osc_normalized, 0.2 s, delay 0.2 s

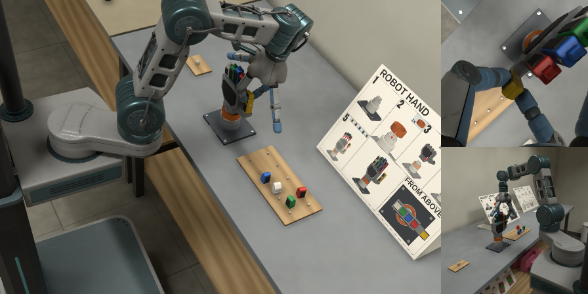R 508 -89 1033, -19 19 -96, 98 10 -17, 13, tips 0 -19 157, 127 0 135, 0 13 153, -127 0 135. Base. Camera -135 -1031 2044, 35 58 -73, 90 -43 9

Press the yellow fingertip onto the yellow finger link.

[0.003, 0.008, 0.013, 0.000, 0.000, 0.000, 0.74, 0.000, -0.038, 0.002, 0.000, 0.000, 0.000, 0.000, 0.023, 0.001, 0.000, 0.000, 0.000, 0.000, 0.000, 0.000]
